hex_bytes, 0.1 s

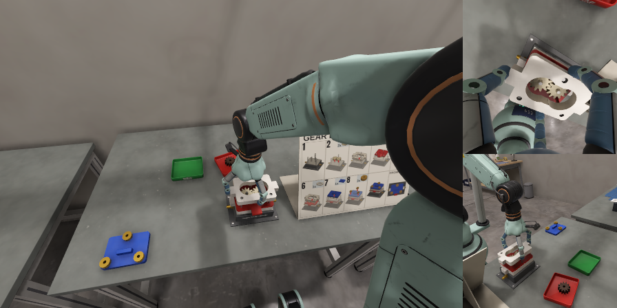R 49 498 348, 0 100 0, 99 0 15, 103, tips 0 -60 147, 51 29 147, -52 30 147. Base. Camera 619, 0 70 71, 100 0 0

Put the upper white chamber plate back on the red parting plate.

7FC7F88038038027E3611800800800800800800800800800800800800
